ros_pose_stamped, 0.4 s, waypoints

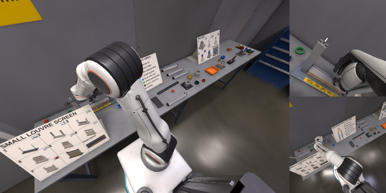R 641 177 111, 7 -9 -99, 100 -6 7, 18, tips 21 47 176, 33 86 178, 9 86 178, -14 57 94, -30 55 85. Base. Head -34 52. Camera 4 115 778, 51 -34 -79, -56 -83 0
pose: {position: {x: 0.6412, y: 0.1769, z: 0.1107}, orientation: {x: 0.728, y: 0.683, z: -0.006, w: 0.056}}
gripper: {position: 0.0180}
thumb: {thumb_x: 0.0210, thumb_y: 0.0469, thumb_z: 0.1764}
index: {index_x: 0.0334, index_y: 0.0860, index_z: 0.1779}
middle: {middle_x: 0.0090, middle_y: 0.0863, middle_z: 0.1781}
ring: {ring_x: -0.0142, ring_y: 0.0573, ring_z: 0.0937}
little: {little_x: -0.0302, little_y: 0.0553, little_z: 0.0846}
base: {forward: 0.0000, left: 0.0000, turn_left: 0.000}
head: {pan: -0.592, tilt: 0.907}

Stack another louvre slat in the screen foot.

pose: {position: {x: 0.5810, y: 0.1591, z: 0.1477}, orientation: {x: 0.859, y: 0.512, z: -0.017, w: 0.010}}
gripper: {position: 0.0276}
thumb: {thumb_x: 0.0210, thumb_y: 0.0422, thumb_z: 0.1764}
index: {index_x: 0.0342, index_y: 0.0905, index_z: 0.1779}
middle: {middle_x: 0.0090, middle_y: 0.0907, middle_z: 0.1781}
little: {little_x: -0.0298, little_y: 0.0553, little_z: 0.0848}
base: {forward: 0.0001, left: 0.0000, turn_left: 0.000}
